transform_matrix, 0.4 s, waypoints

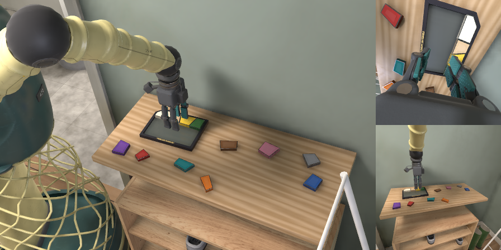R 624 -21 76, 1 0 -100, 41 91 1, 47. Base. Camera 840 -1040 1076, -12 70 -71, 99 8 -10
matrix: -0.910 0.414 0.006 0.624 0.414 0.910 0.004 -0.021 -0.004 0.006 -1.000 0.076; gripper: 0.047
base: 0.000 0.000 0.000

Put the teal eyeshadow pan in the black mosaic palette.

matrix: -0.887 0.461 0.001 0.648 0.461 0.887 0.005 -0.137 0.002 0.005 -1.000 0.056
